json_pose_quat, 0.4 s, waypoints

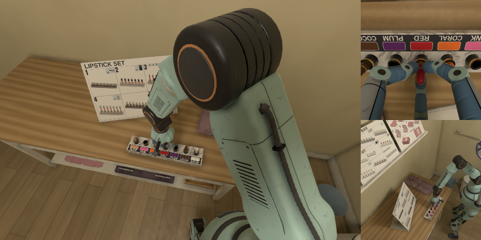R 371 258 69, 2 -2 -100, 70 71 0, 8, tips 0 -12 145, 10 5 146, -11 7 146. Base. Head -3 56. Camera 41 207 746, 56 -3 -83, -5 -100 0
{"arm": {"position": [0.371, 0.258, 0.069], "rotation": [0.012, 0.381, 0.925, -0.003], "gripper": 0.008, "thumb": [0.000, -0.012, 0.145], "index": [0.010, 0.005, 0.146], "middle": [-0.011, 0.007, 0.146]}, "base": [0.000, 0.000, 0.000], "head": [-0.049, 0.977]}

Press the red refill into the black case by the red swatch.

{"arm": {"position": [0.371, 0.258, 0.062], "gripper": 0.000, "thumb": [0.000, 0.001, 0.138], "index": [-0.009, -0.003, 0.135], "middle": [0.009, -0.005, 0.133]}}
